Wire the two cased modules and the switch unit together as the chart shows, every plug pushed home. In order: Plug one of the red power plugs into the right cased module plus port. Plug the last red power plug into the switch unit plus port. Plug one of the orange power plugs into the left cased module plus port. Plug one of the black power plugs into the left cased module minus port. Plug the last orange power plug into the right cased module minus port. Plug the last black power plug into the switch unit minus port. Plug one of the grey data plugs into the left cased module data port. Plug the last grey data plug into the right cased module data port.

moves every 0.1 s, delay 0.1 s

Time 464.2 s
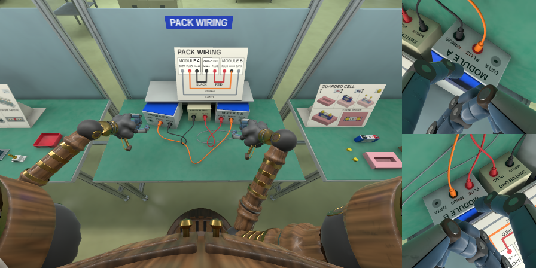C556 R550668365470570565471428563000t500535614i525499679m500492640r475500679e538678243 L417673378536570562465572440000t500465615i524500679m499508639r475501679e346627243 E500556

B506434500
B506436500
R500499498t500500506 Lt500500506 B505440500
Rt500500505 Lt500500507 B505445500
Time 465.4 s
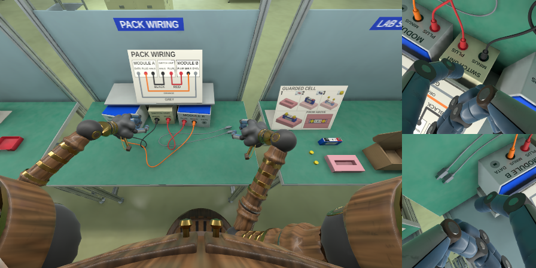C556 R549668365469570565471428563000t500535615i525499679m500492639r475500679e532678242 L416673378536570562465572440000t500466614i524500679m499508639r475501679e341626242 E500556

Lt500500507
hold
hold
Rt500500507
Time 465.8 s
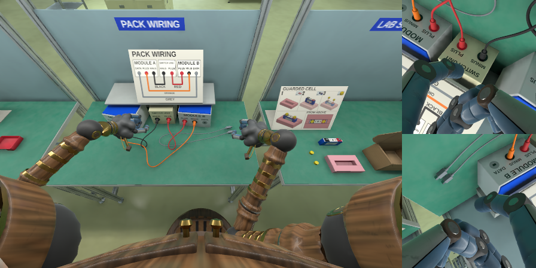C556 R550668365470570565471428563000t500534614i525499679m500492639r475500679e534678243 L417674378536570562465572440000t500465614i524500679m499508638r475501679e343626242 E500556

hold
Lt500501506
hold
hold
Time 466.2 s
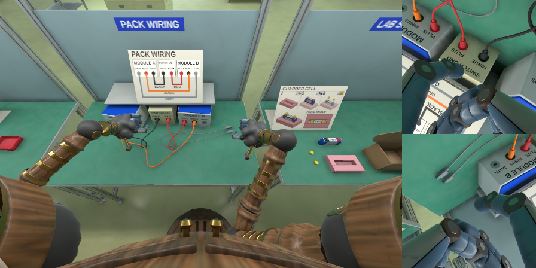C556 R550668365470570565471428563000t500535614i525499679m500492639r475500679e533678243 L416674378536570562465572440000t500466615i524500679m499508639r475501679e342626242 E500556

R502495504500496500500t500499506 L508498500499501499500t500500506
R503489509500491500500e541507521 L516497501498503498500t500500507
R506487512500488500500e558507525 L521497502498504497500
R506489514500487500500 L525497503497505496500
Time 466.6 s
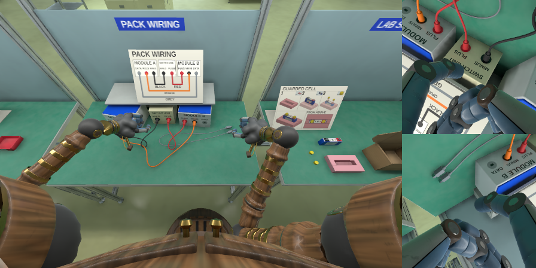C556 R550666367466570563466428561000t500534615i525499679m500492639r475500679e542680247 L420673378539570560465571439000t500465614i524500679m499508639r475501679e342626245 E500556

R505491515500487500500t500500507 L528497503497506496500
R504493515500487500500e571494520 L529497502497506496500
R504498518500486500500m500492488e569489521 L534496503496507494500t500501506
R505503521500484500500e564484524 L541495504495509493500
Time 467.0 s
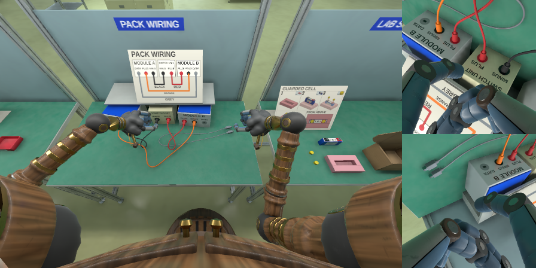C556 R551662374454571553453430553000t500535614i525499679m500492638r475500679e579678259 L433672379549570552464570439000t500465615i524500679m499508639r475501679e342625257 E500556

R505507524501482500500e555482525 L545496506494510493500
R506512524501482500500t500499506 L547496506494510493500t500500506
R505517521500482500500 L548495506494510492500t500500507
R504519518500481500500 L549495505494510492500
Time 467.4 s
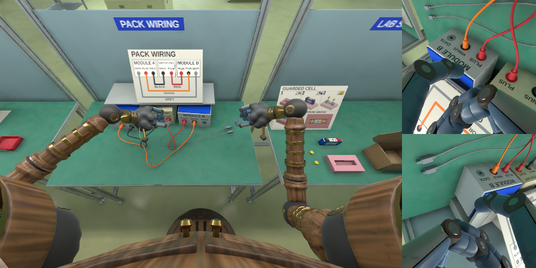C556 R552666383444572541441431541000t500535615i525499679m500492639r475500679e596672267 L451671381561569539462569438000t500466614i524500679m499508639r475501679e345625270 E500556

R504520516501481500500t500500506 L548495505495510492500e520504541
R504521515501482500500t500500507 L548495505495510492500
R503523514500482500500 L548495505494510492500
R503524514500482500500 L548496506494509492500t500501506
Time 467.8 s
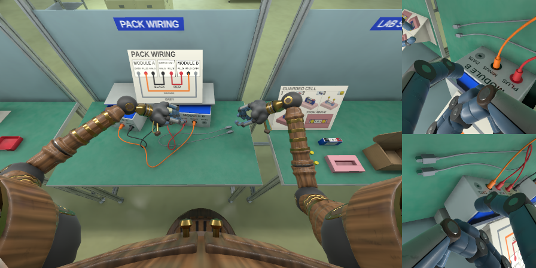C556 R553675390435572523431431523000t500535614i525499679m500492639r475500679e607664278 L473669384574563522461568438000t500465615i524500679m499508639r475501679e353627288 E500556

R502524512500482499500 L547496506495509492500e531507537
R501524510500482499500 L546496505495509493500
R501525510500483499500t500499506 L541496505495508493500t500500506
R501525509501483499500 L536496504496507494500t500500507
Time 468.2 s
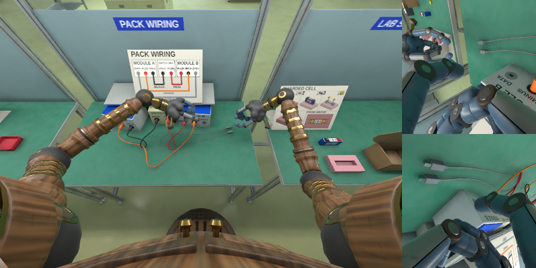C556 R553688396431573501427431500000t500535615i525499679m500492639r475500679e612653294 L496667386583555503459566437000t500466614i524500679m499508639r475501679e370632307 E500556

R501525508501482498500 L530497502497505495500
R500526507500482498500t500500506 L525497501498503497500e521502517
R500525506500485498500t500500507 L515498501499502498500e513499512
R500523504501489498500
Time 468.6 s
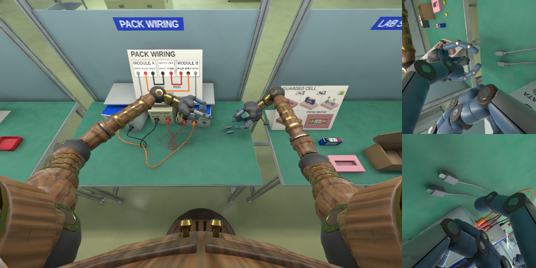C556 R553699399434573484429432482000t500534614i525499679m500492639r475500679e610646306 L508666387586550494458565437000t500465614i524500679m499508638r475501679e378633313 E500556

R499515501501494499500 Lt500501506
hold
R500499498
Rt500500506 L500499498t500500506
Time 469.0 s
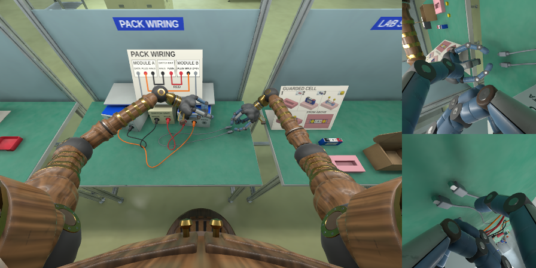C557 R554706400437574477431433474000t500535615i525499679m500492639r475500679e607642312 L510666387587549494458566437000t500466614i524500679m499508639r475501679e379633313 E500556

Rt500499505 Lt500500507
hold
Rt500500506
R498500499t500500507 L497499499
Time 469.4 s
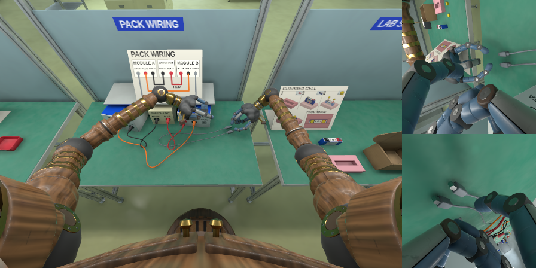C556 R554706400437574477430433474000t500534614i525499679m500492639r475500679e607642312 L510666387587549494458566437000t500465614i524500679m499508638r475501679e379633313 E500556

R498500499
R498499499 Lt500501506
hold
hold
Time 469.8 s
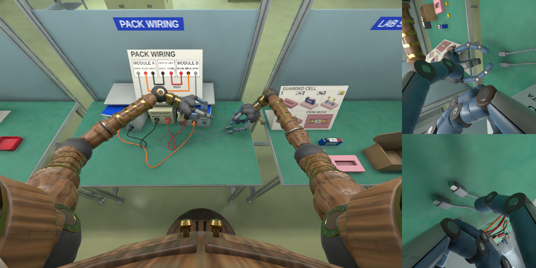C556 R553707400437574477430433474000t500535614i525499679m500492639r475500679e607642312 L509666387587549494458566437000t500466615i524500679m499508639r475501679e378633313 E500556

R507508498500504500500t500500506 Lt500500506
R512517497500509500500e504506491 Lt500500507
R511522497500509500500
R507521498500506499500
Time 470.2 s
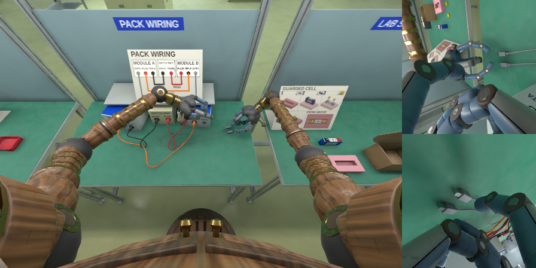C557 R556711400436574481429433479000t500535615i525499679m500492639r475500679e608644309 L509666387587549494458566437000t500465614i524500679m499508639r475501679e379633313 E500556

R502519498t500500507
R499514499
R495507498 Lt500501506
R492501497
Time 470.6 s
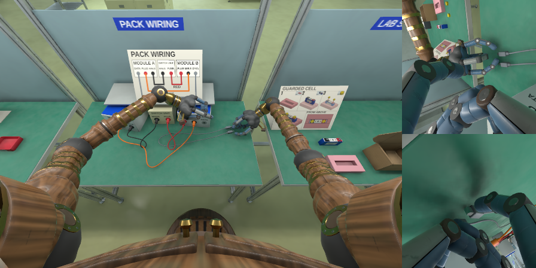C556 R557720400435574484428433483000t500535614i525499679m500492638r475500679e606646308 L509666387587549494458566437000t500465615i524500679m499508639r475501679e378633313 E500556

R491499497
R491500497t500499506
R491500497 Lt500500507
R492500497
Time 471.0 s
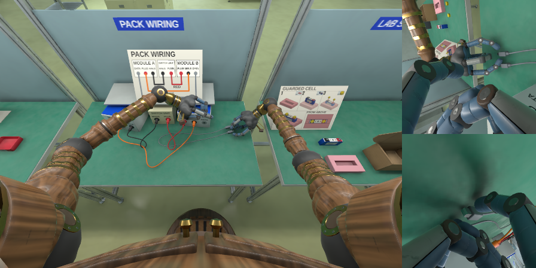C556 R554720399435575484427433483000t500535615i525499679m500492639r475500679e606648307 L509666387587549494458566437000t500466614i524500679m499508639r475501679e378633313 E500556

R495499498
Rt500500507
hold
Lt500501506
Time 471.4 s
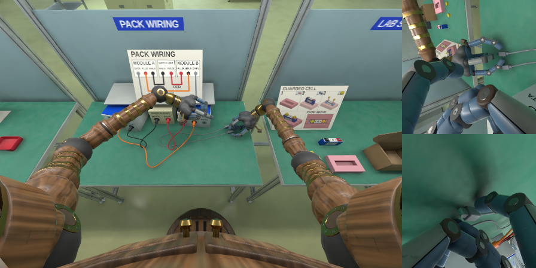C556 R552720399435575484427433483000t500535614i525499679m500492638r475500679e605648307 L509666387587549494458566437000t500465615i524500679m499508639r475501679e378633313 E500556

hold
hold
Rt500499506
Lt500500507
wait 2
Rt500500507i492501500r508500500
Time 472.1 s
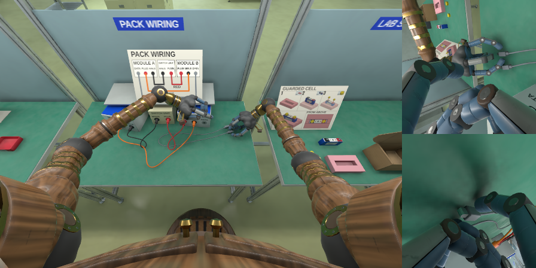C556 R552720399435575484427433483000t500534614i525499679m499492639r475500679e605648307 L509666387587549494458566437000t500465614i524500679m499508638r475501679e378633313 E500556

hold
Ri492500500r508500500 Lt500501506
Ri491500499r509500498
Ri490500497r511500496
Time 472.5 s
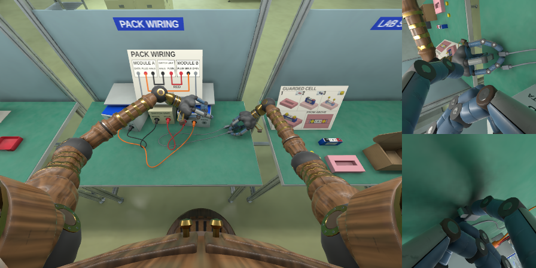C556 R552720399435575484427433483000t500535614i518500679m499492639r482500679e605648307 L509666387587549494458566437000t500466615i524500679m499508639r475501679e378633313 E500556

Rt500499506i489500497r511500496
Ri488500495r512500495 Lt500500507
Ri488500495r512500495
Rt500500506i488500494
R499499498t500500507
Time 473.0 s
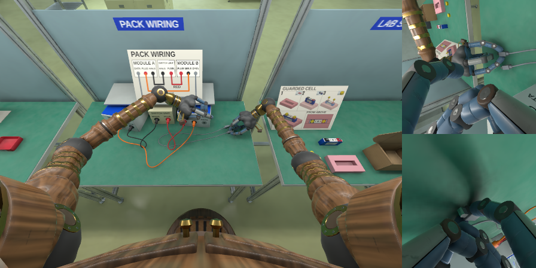C556 R552720399435575484427433483000t500534614i515500680m499492639r485500680e605648307 L509666387587549494458566437000t500465614i524500679m499508638r475501679e378633313 E500556

Rr512500494
Lt500501506
R500497499501500500500
R500488498503500501500
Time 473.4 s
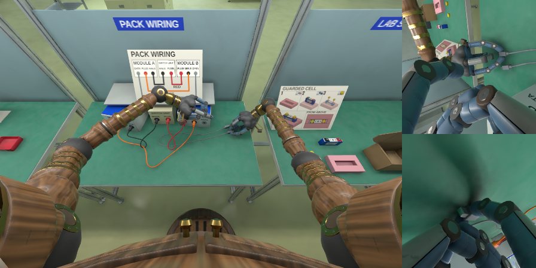C556 R552720399435575485427434483000t500535615i515500680m499492639r485500680e605649306 L509666387587549494458566437000t500466614i524500679m499508639r475501679e378633313 E500556

R500478497506500501500
R500476496511499502500e510507483 Lt500500507
R500478494515497503500
R501479494517497504500
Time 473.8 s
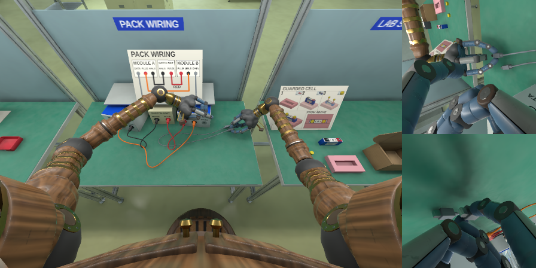C556 R552711398434575494429435473000t500535615i515500680m499492639r485500680e608651300 L509666387587549494458566437000t500465614i524500679m499508639r475501679e378633313 E500556

R500481494517498504500 L501501499
R500482493517498503500 L507508500500501500500
R500483492518497503500 L515517501500502500500t500501506
R501483491518497504500 L524524501501503500500
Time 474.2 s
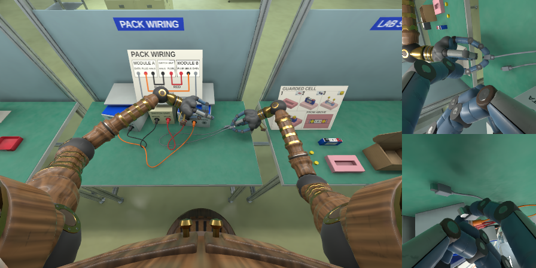C556 R552702396430570513434443451000t500535614i515500680m499492638r485500680e608661283 L512670388587549492457566438000t500465615i524500679m499508639r475501679e382635315 E500556

R501483489517497504500 L530527500501503500500e529508514
R501484488517497504500 L532527499500503500500e530506515
R501486487517498504500 L531525498500503500500t500500507e530506513
R501488485517498504500 L528521497501502500500
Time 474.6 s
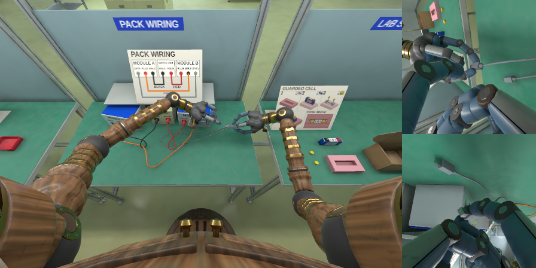C556 R553695393426562526438453437000t500535615i515500680m499492639r485500680e603667272 L524680388586549487454566440000t500466614i524500679m499508639r475501679e391637319 E500556

R500490483517497503500 L524517497501502501500
R500496482515497503500 L519513497
R500502484511498502500e477510482 L515509497
R499502490506499501500 L508504497t500501506
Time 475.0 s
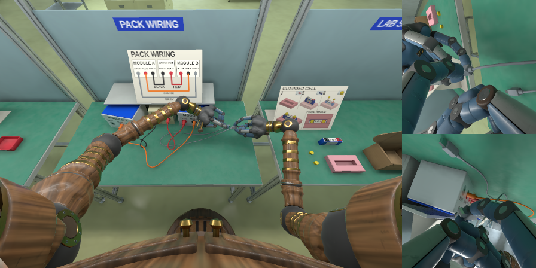C556 R553692386423551538442468425000t500535614i515500680m499492639r485500680e590675260 L535688387586550485452566442000t500465615i524500679m499508639r475501679e402639323 E500556

hold
R499500499
hold
Lt500500507
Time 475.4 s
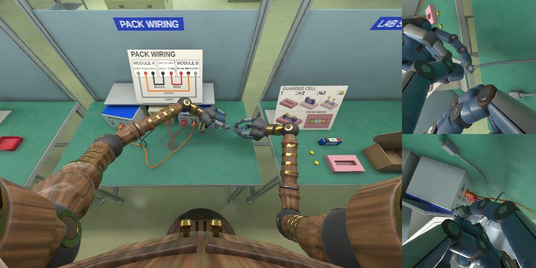C556 R553693385422549539442470424000t500535615i515500680m499492639r485500680e587677257 L536689387586550486452566442000t500466614i524500679m499508639r475501679e403640323 E500556

L499499499
hold
L500500499
L508504498500500499500
L515508498500500498500t500501506
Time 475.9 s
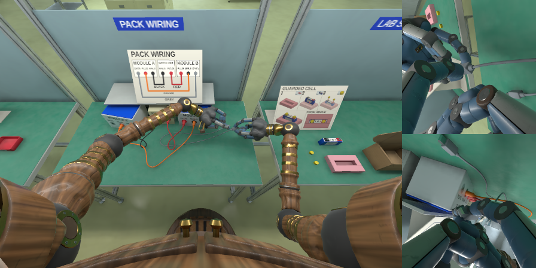C556 R553693385422549539442470424000t500535614i515500680m499492639r485500680e587677257 L537689387586549486452566442000t500465615i524500679m499508639r475501679e403640323 E500556

L517509497500500498500e516504502
L516508497500499498500e514503502
L512507497
L508504497t500500507
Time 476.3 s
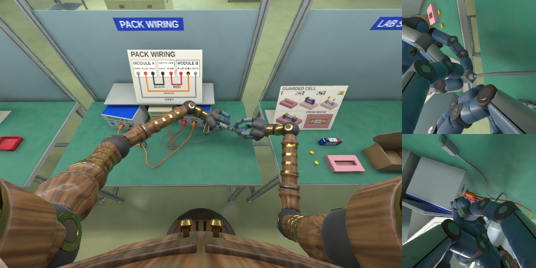C556 R553693385422549539442470424000t500535615i515500680m499492639r485500680e586677257 L544693386587547486454567441000t500466614i524500679m499508639r475501679e409642323 E500556

L504501498
L501500498
hold
hold
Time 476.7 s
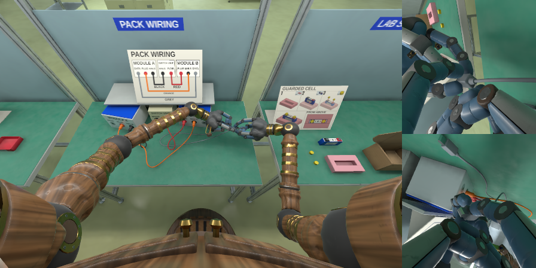C556 R553693385422549539442470424000t500535614i515500680m499492639r485500680e587677257 L546694386587547486455567441000t500465614i524500679m499508639r475501679e411643323 E500556

Lt500501506
hold
hold
L499498498
Lt500500507
